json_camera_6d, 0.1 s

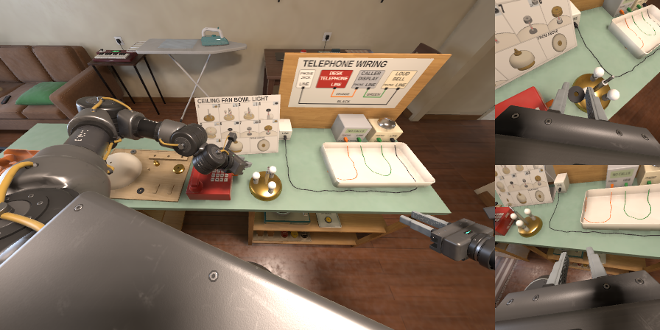R 475 153 478, -24 -20 95, 95 -24 19, 35. L -8 -13 674, 52 2 86, 71 56 -44, 31. Base. Head 22 53. Camera 703, 0 -61 -80
{"right": {"position": [0.475, 0.153, 0.478], "rotation": [-0.194, -0.949, -0.247, 0.951, -0.244, 0.191], "gripper": 0.035}, "left": {"position": [-0.008, -0.013, 0.674], "rotation": [0.487, -0.829, -0.273, 0.705, 0.558, -0.437], "gripper": 0.031}, "base": [0.000, 0.000, 0.000], "head": [0.381, 0.921]}

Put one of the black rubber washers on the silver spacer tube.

{"right": {"position": [0.475, 0.154, 0.478], "rotation": [-0.194, -0.949, -0.247, 0.951, -0.244, 0.191], "gripper": 0.035}, "left": {"position": [0.040, 0.001, 0.656], "rotation": [0.505, -0.796, -0.335, 0.647, 0.605, -0.463], "gripper": 0.029}, "base": [0.000, 0.000, 0.000], "head": [0.382, 0.920]}
